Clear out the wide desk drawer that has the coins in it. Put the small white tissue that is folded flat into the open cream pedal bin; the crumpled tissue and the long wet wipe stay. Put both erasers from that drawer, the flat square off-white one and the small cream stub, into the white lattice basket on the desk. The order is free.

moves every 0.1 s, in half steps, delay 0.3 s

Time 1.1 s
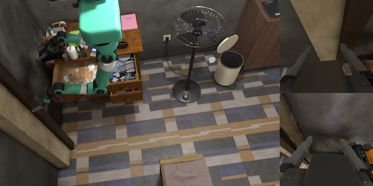C558 R296797527416554491489500599080e406778539 L307804427416554491489500599080e418778440

hold
R509514504496504500500 L508498485500496500500
R521538512491512500495 L522496462500490500500
R543562523483522497500 L539494431499482503500
R561576532479530493488 L553494404499476503500
R574578537474536488500 L561492385499470503500
R580574539474538484491 L565490374499468503500
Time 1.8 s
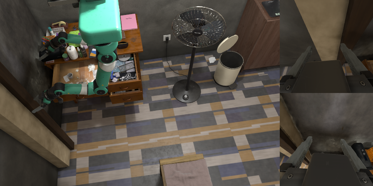C558 R297800528416553492493503600080e408778539 L308804424417554489486500599080e419779439

R581570538475538481500 L567488370497466504500
R582568540474538479492 L569488370496466502500
R584570539474540479500 L570488367496464502500
R586572538472540480492 L572488362498464501500
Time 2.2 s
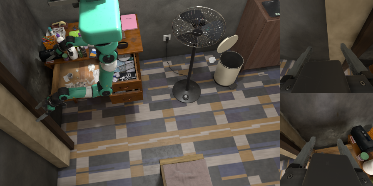C558 R309813533419558500512517598062e418781540 L318802406418552476471500596080e425780438

R589576536473540482500 L575488360499464503500
R592578532473540482492 L576488362499466503500
R594580531473540482500 L575488364497466504500
R592580528475538481493 L576488366496466502500
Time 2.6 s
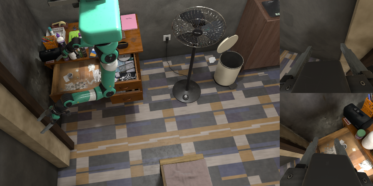C558 R323824539426567508535528589046e427782541 L329801384424551460454500589080e429781436

R589576527475538481500 L576488366496464502500
R589572525475540481496 L580488369498464501500
R589570525475540481500 L573490386499468503500
R591570522475540481500 L561490407499474503500
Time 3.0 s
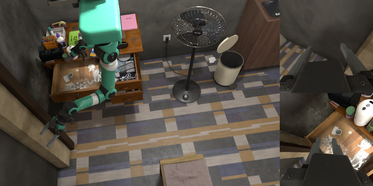C558 R338837544436576512557536574031e437782542 L341799362432550446438500579080e430781433

R590568520477540480500 L543496438498482501500
R589568518477542480500 L523496466
R590566515479542479500
R590564515479542481500
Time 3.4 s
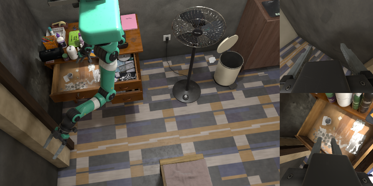C558 R352848548447584514575539554027e443781542 L352797344441549436426499567080e429780428

R591562513479540481500
R588560510479540481500
R577552506480536483500
R562540503486530485500
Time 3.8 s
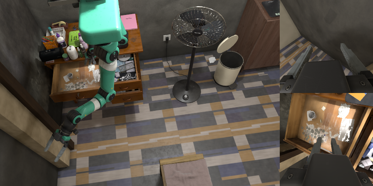C558 R367859550459590514589535530027e448780541 L354797341443548433424500565080e429780427

R540524500490520489500
R522512500
hold
hold
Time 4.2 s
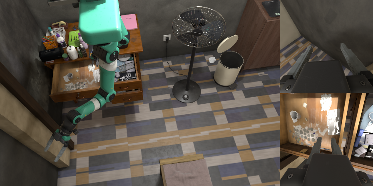C558 R379867551470595511595529508027e451780540 L354797341443548433424500565080e429780427

hold
hold
B500497504
B501489514
B503478528
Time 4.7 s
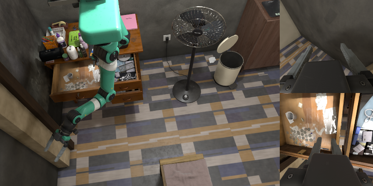C558 R381868551472595511596527505027e451780539 L354797341443548433424500565080e429780427

B504466543
B506456556
B507448567
B509443574
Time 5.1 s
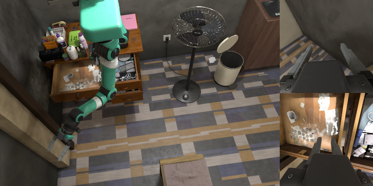C558 R377868553472595509596527510027e448780544 L360797343446548431421500561080e430780431

B510439579
B511437581
B510438580
B509442576
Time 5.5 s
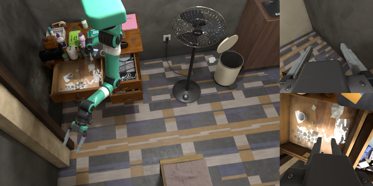C558 R361868562471595504592527528027e434780564 L384797351460548422411500546080e436780449

B508447569
B507454559
B506463547
B504474534
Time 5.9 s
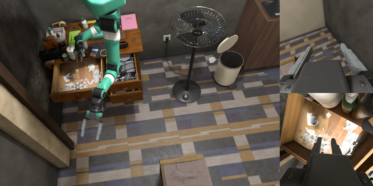C558 R340868567470595498584527547027e410780585 L408797367478548415403500525080e437780474

B502486519
hold
hold
hold
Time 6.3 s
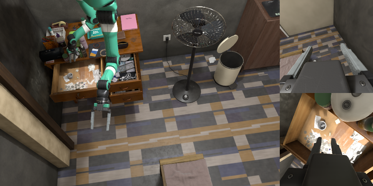C558 R327868568471595494577527557027e393780596 L419797378489548413401500513080e435780489

hold
hold
R500504500 L500504500
R500512500e500512500 L500512500e500512500
R500528500e500528500 L500528500e500528500
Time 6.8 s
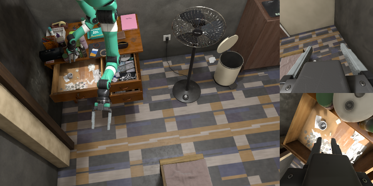C558 R327868568471595494577527557027e392780596 L420797378489548413401500513080e435780490

R500544500e500544500 L500544500e500544500
R500560500e497554499 L500560500e501554502
R500566500e496558497 L500566500e501556502
R500564500e497558499 L500564500e501558502
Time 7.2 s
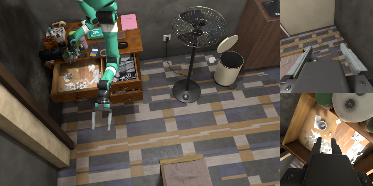C558 R327871568471595494577527557027e392781596 L420799378489548413401500512080e435781490

R500560500e497558499 L500560500e501558502
R500558500e500556500 L500556500e500556500
R500556500e500556500 L500556500e500556500
R500554500e500556500 L500554500e500556500
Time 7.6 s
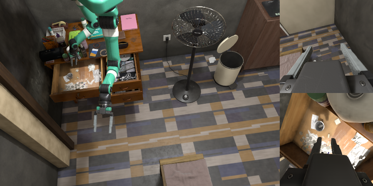C558 R327881568471595494577527557027e391790596 L420810378489548413401500512080e435790491

R500554500e500556500 L500556500e500556500
R500556500e500556500 L500556500e500556500
R500556500e500556500 L500556500e500556500
R500554500e500556500 L500554500e500556500
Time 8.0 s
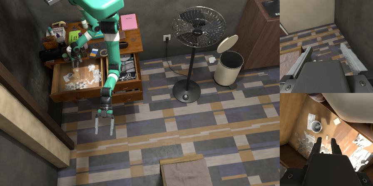C558 R327890568471595494577527557027e391799596 L420819378489548413401500512080e435799491

R500550500e503554501 L500550500e499556498
R500540500e506552504 L500538500e499552498
L500524500
hold
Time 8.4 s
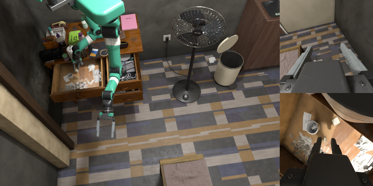C558 R327899568471595494577527557027e391808596 L420828378489548413401500512080e435808491

hold
hold
R497520481499498498496 L500502500
R497536463496498496500
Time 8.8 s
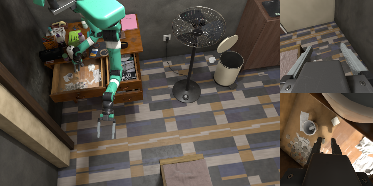C558 R327903568471595494577527557027e392815596 L420832378489548413401500512080e435815490

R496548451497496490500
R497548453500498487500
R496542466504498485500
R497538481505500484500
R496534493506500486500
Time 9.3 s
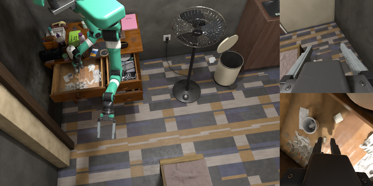C558 R327908563473596492577527558023e387816595 L420832378489548413401500512080e435815490

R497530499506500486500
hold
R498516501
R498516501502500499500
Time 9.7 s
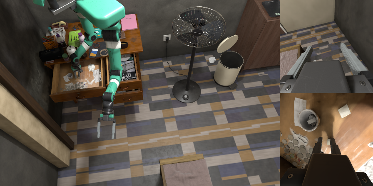C558 R326914559481598494579519559023e378817589 L420832378489548413401500512080e435815490

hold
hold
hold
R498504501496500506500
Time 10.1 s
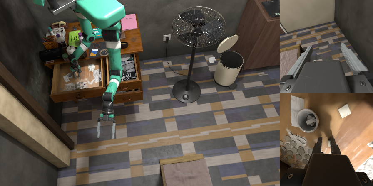C558 R326915559486599496580513559023e375817587 L420832378489548413401500512080e435814490

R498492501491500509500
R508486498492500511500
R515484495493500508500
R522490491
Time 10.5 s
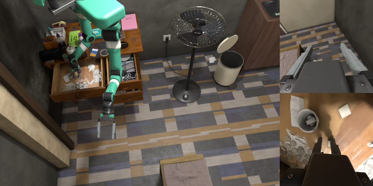C558 R326915559487599496580513559023e375817587 L420832378489548413401500512080e435815490

R521502492500498500500
R513516496504498494500
R505524497504496491500
R502520499504496491500
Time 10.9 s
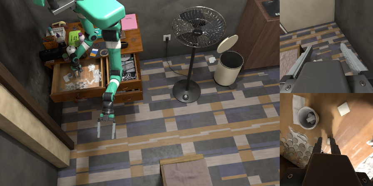C558 R328913558482598492579519559023e380817590 L420832378489548413401500512080e435815490

R500512500502498495500
hold
hold
hold
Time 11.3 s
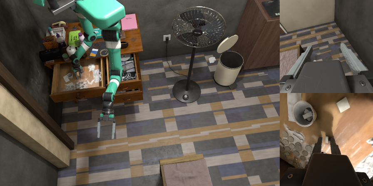C558 R329916558486599494578515560023e377817589 L420832378489548413401500512080e435815490

R499500498500500500478
hold
R498498501
hold
hold
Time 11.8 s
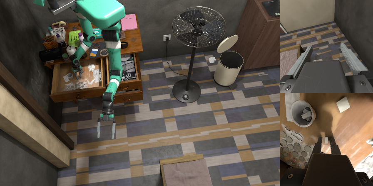C558 R329916558487599494578513560023e376817588 L420832378489548413401500512080e435815490

hold
R500492500497498504500
R501472502495496512500
R496442506491494522500
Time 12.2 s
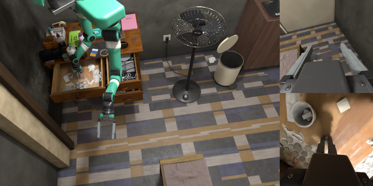C558 R329916558487599494578514561009e376817588 L420832378489548413401500512080e435815490

R493406513487490533500
R481380512486488538500
R469362509486488543500
R457356508488490544500
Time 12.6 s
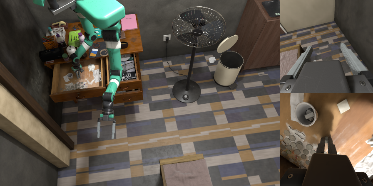C558 R329912558483598492577519561009e381817591 L420832378489548413401500512080e435815490

R449356510493492544500
R443360520497494544500
R437366531502498544500
R428374545508502543500
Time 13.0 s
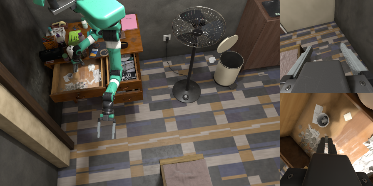C558 R325892560463591483566539564009e395813601 L420832378489548413401500512080e435815490

R418382556513504540500
R410392567517508538500
R405406579521510534500
R408420593524514530500
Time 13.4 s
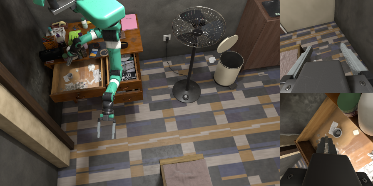C558 R316870564443580482554553565009e404809603 L420832378489548413401500513080e435815490

R409428608527516527500
R412434620528516524500
R413436626529516522500
R417440629528516520500
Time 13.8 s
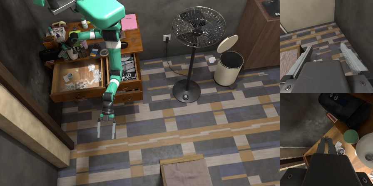C558 R302854575428569492546556569009e405810595 L420832378489548413401500513080e435815490

R423444628527516518500
R432452632525516514500
R441462637525516510500
R450474641522514505500
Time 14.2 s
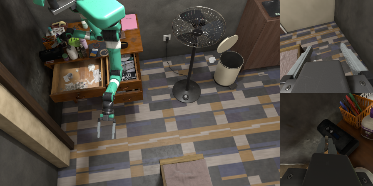C558 R288844594420560508545551573009e398814586 L420832378489548413401500513080e435815490

R457488642522514500500
R467504644518512496500
R476520644516510492500
R484540642513508485500
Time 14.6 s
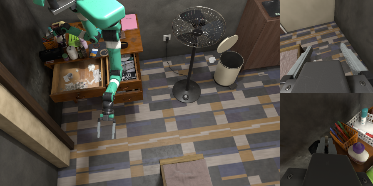C558 R278837615418553521548544576009e385816583 L420832378489548413401500513080e435815490

R490560637510506479500
R493582624507504474500
R494600610503502470500
R496614591499500462500
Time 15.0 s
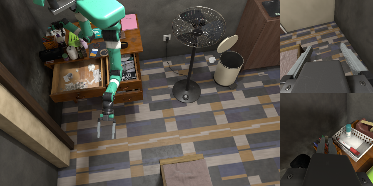C558 R273839638421553530553536577009e373817588 L420832378489548413401500513080e435815490

R496624573494498456500
R495622556492496453500
R492610542488494450500
R491590527488494453500
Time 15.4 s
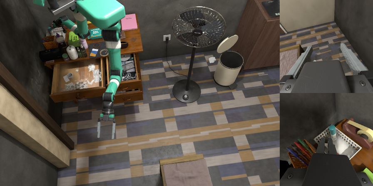C558 R272854657430563532559526577009e362815598 L420832378489548413401500513080e435815490

R492568515488494454500
R496548509491494460500
R496534506492496462500
R497520504494496465500
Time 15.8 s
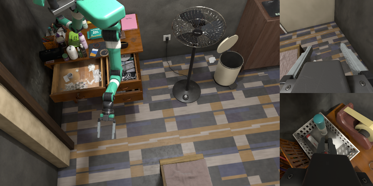C558 R271872665448581527562514578009e348809610 L420832378489548413401500513080e435815490

R500510500494496470500
R504502498496496478500
Re468460516
R504500498499500494514
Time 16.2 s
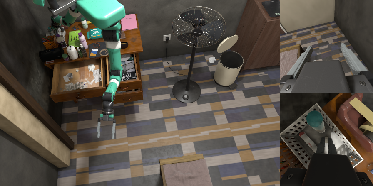C558 R270879666466592521562505579009e334797619 L420832378489548413401500513080e435815490

R504500498499500498507
hold
R500500500500500500500
hold
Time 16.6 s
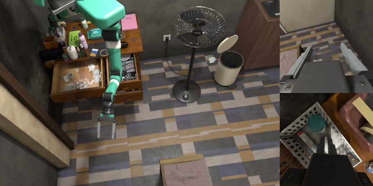C558 R270880666475595519560500580009e327788623 L420832378489548413401500512080e435815490

hold
hold
hold
R498498501502500508500
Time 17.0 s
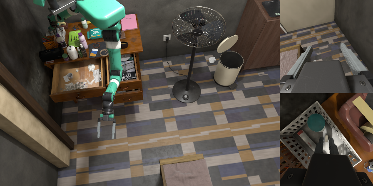C558 R270880666475595519561500580016e327789623 L420832378489548413401500512080e435815490

R497498504504502516500
R501494502506502526500
R504486500507504532500
R506468495510504538500
R509450491512504543500
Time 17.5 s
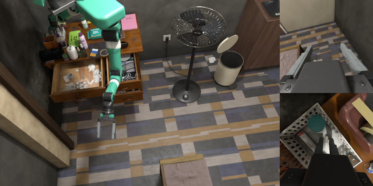C558 R270879666472594520561501580016e330793621 L420832378489548413401500512080e435815490

R510428484516506546500
R509408478517506547500
R507386465517506547500
R507372452515504544500
